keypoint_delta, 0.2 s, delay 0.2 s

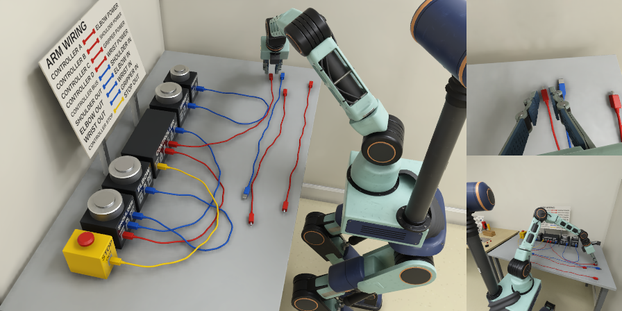R 140 1004 1542, 1 87 49, 100 -1 -1, 25. Base. Camera 1055, 0 68 73, 100 0 0

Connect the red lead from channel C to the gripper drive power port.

R500522500498500500498500501
